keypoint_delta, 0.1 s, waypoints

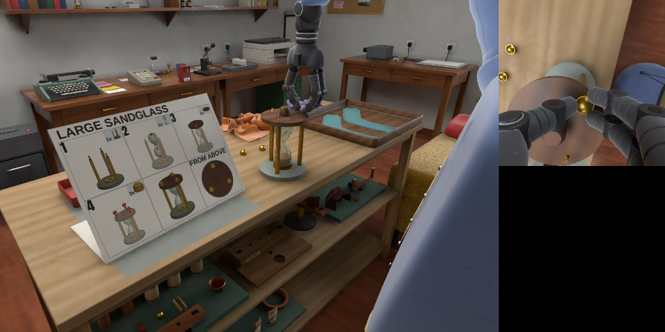R 158 275 977, 0 100 0, 77 0 -64, 10, tips 0 -17 176, 15 16 177, -15 16 177. Base. Camera 493, 0 44 90, 100 1 0

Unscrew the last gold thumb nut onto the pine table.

R501500499502501483496501518t500514494i500492497m500491496 B500500500
